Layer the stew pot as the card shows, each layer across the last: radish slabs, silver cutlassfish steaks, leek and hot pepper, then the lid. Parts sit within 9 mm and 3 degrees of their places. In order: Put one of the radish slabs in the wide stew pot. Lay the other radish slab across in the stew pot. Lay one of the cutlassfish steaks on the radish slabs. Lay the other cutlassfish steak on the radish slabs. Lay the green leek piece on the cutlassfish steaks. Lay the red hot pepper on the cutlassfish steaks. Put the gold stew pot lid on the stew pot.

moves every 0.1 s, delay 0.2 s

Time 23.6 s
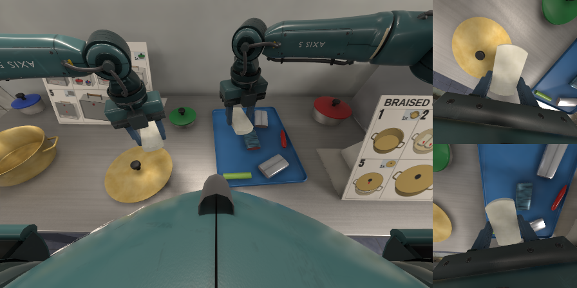C552 R516584342500600500595500532052e584521310 L455584322500600500594500534051e386521292 E500552

hold
hold
R500500500
R500500500500499500500
hold
hold
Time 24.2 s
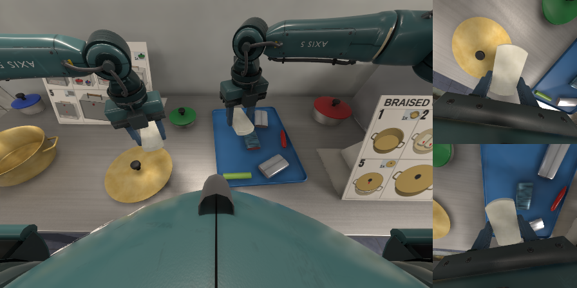C552 R516584341500600500594500534052e584521310 L455584322500600500594500534051e386521292 E500552

hold
B499502500
B499504500
L499500500501500500500 B500506500
L500500500 B501509500
B500512500
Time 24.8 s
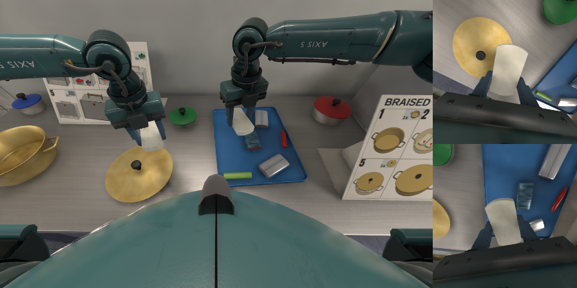C552 R516584341500600500594500534052e584521310 L455584322500600500594500534051e386521292 E500552

B500514500
B500516500
B500519499
B500521499
B500523500
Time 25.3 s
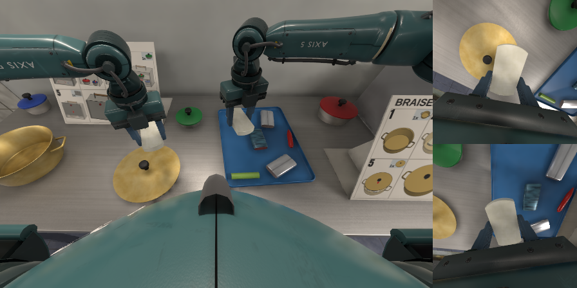C552 R516584341500600500594500534052e584521310 L455584322500600501594500534051e386521292 E500552

B500525500
B500528500
B501529499
B501531499
B500532500
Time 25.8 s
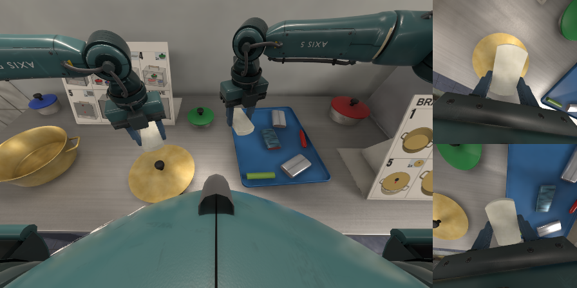C552 R516584341500600500594500534052e584521310 L455584322500600501594500534051e386521292 E500552

B500534500
B500535499
B500536499
B500537500
B500538500
